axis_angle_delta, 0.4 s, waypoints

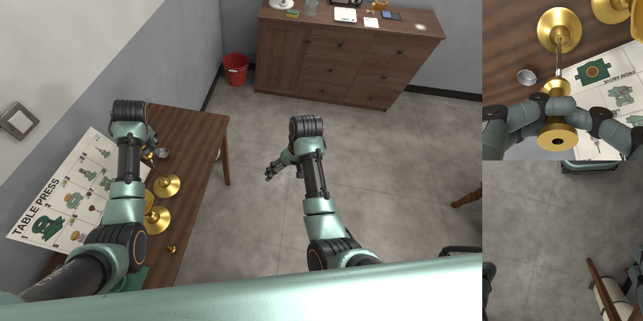R 483 -208 1017, 0 0 -100, 0 100 0, 126, tips 0 -75 146, 12 74 147, -12 74 147. L 595 282 1058, 20 23 -95, -70 72 3, 1, tips 0 10 130, 12 3 128, -12 -18 132. Base. Camera 124 -7 1693, 53 -5 -84, -10 -100 0

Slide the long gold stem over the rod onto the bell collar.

right position: 0.0 0.0 0.0
left position: -0.3 -0.1 -1.2; rotation: 0.94 0.33 -0.05 0.8; gripper: 0.0; thumb: 0.0 -1.5 -0.9; index: 0.0 0.6 -0.5; middle: 0.0 2.0 -1.2
base: 0.0 0.0 0.0
